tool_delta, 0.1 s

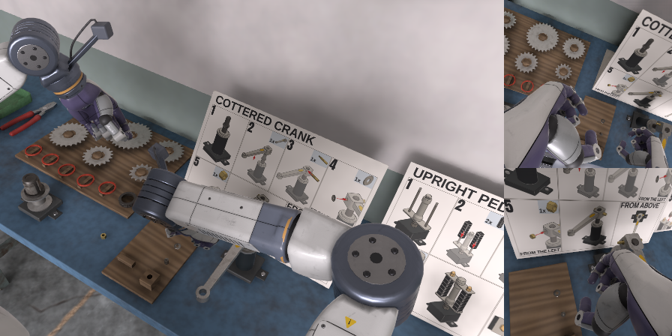R -64 661 476, -32 93 16, 89 25 38, 11, tips 17 28 106, 18 66 108, 6 43 74, -10 40 66, -21 39 60. L -184 510 570, 61 65 -45, 6 -61 -79, 14, tips 17 -26 107, 17 -67 108, 6 -43 75, -10 -40 66, -21 -40 59. Base. Camera 775, 7 70 71, 99 -10 0

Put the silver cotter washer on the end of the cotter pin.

R511502533487486500499t500500500i499500499m500500500r500500500l500500500 L498495493489505486500t500500500i500500500m500500500r500500500l499500500 B500500500
